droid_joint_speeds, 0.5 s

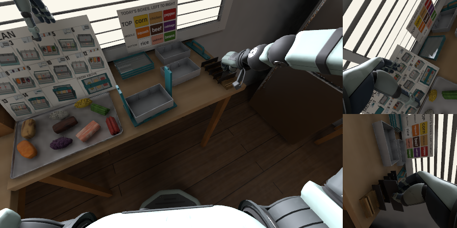R joints 148 33 18 105 19 6 -69, 600 -277 112, 35 -35 -87, 81 57 10, 0, tips 12 33 104, 20 44 105, 5 45 105, -8 34 49. L joints 157 29 43 70 72 -32 -50, 542 299 324, -1 0 -100, -100 -10 1, 81, tips 13 10 103, 18 -89 104, 3 -89 105, -11 -90 102. Torso joints 640. Base. Head -4 55. Camera 125 -5 502, 57 -4 -82, -7 -100 0

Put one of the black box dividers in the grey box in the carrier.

[0.16, -0.01, 0.14, 0.17, -0.26, -0.28, -0.35, 1.00, 0.000, 0.000, 0.000, 0.000, 0.000, 0.000, 0.000, 0.000, 0.000, 0.000, 0.002, -0.002, 0.00, 0.00, 0.00, 0.00, 0.00, 0.00, 0.00, 0.00, 0.000, 0.000, 0.000, 0.000, 0.000, 0.000, 0.000, 0.000, 0.000, 0.000, 0.000, 0.000, 0.000, 0.000, 0.000, 0.000, 0.00, 0.00]
